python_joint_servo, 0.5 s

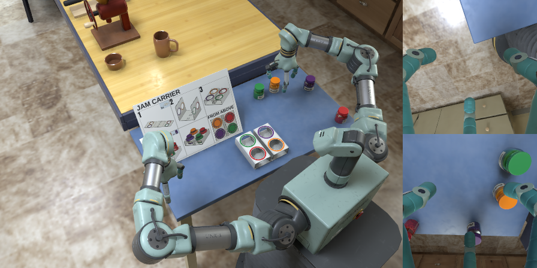R joints 110 50 -99 85 -119 120 -147, 529 -342 991, -1 0 -100, 78 -62 0, 96, tips 0 -56 147, 48 28 147, -49 28 147. L joints 138 63 -120 111 -106 117 -85, 401 359 1038, 0 0 -100, 1 -100 0, 96, tips 0 56 147, 48 -28 147, -48 -28 147. Torso joints 281. Base. Camera -185 633 2143, 49 -36 -79, -62 -78 -3
right.servo_j([1.917, 0.869, -1.732, 1.491, -2.071, 2.095, -2.569])
right.gripper.move(0.096)
right.move_thumb(0.000, -0.056, 0.147)
right.move_index(0.048, 0.028, 0.147)
right.move_middle(-0.049, 0.028, 0.147)
left.servo_j([2.412, 1.097, -2.101, 1.939, -1.846, 2.044, -1.480])
left.gripper.move(0.096)
left.move_thumb(0.000, 0.056, 0.147)
left.move_index(0.048, -0.028, 0.147)
left.move_middle(-0.048, -0.028, 0.147)
torso.move(0.281)
base.move(0.000, 0.000, 0.000)

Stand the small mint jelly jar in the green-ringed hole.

right.servo_j([1.795, 0.574, -1.705, 0.957, -2.097, 2.047, -2.261])
left.servo_j([2.414, 1.099, -2.101, 1.941, -1.846, 2.046, -1.480])
left.move_index(0.049, -0.028, 0.147)
